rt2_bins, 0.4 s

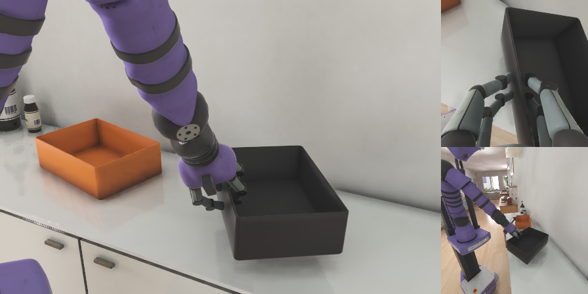R 469 213 939, 37 47 -80, 92 -30 25, 0, tips 18 -7 145, 18 7 146, -18 6 146, -18 -8 146. Camera 257 -518 1362, 25 88 -40, 96 -28 -1

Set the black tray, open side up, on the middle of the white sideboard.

0 122 164 112 128 127 154 255 128 128 128 128 128 128 128 128 128 128 128 128
